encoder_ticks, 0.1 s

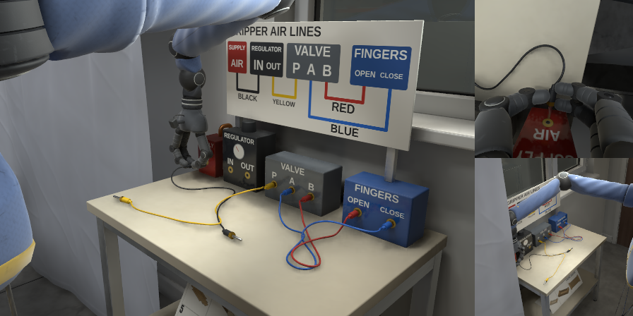R joints 97 11 -112 74 -72 16 80, 875 18 41, -6 2 -100, 29 96 1, 7, tips 0 -18 159, 15 11 161, -15 12 161. Torso joints 605. Camera -191 -627 447, 87 40 -29, 42 -91 -1
3152,2174,770,2885,1231,2226,2960,7,0,-18,159,15,11,161,-15,12,161,605

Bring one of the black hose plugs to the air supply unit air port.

3159,2170,754,2879,1241,2225,2954,0,0,-6,153,15,0,155,-15,1,155,605
